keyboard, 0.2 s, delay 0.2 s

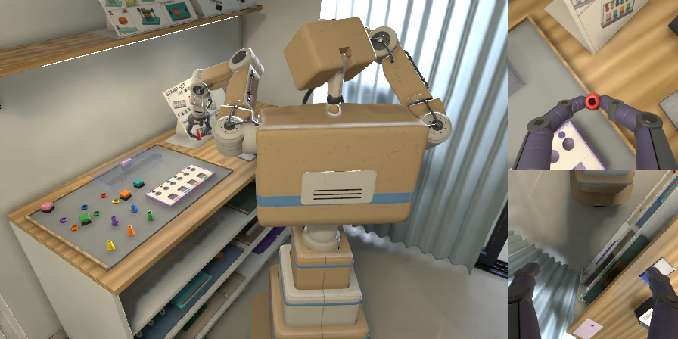R 252 520 1271, 0 100 0, -100 0 -2, 126, tips 0 -74 146, 0 74 147. L -252 683 1361, -17 88 44, 93 0 36, 11, tips 0 13 145, 0 -14 146. Base. Camera 1600, -1 54 84, 100 2 0

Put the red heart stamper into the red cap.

L> x11 B -4 3 0.0
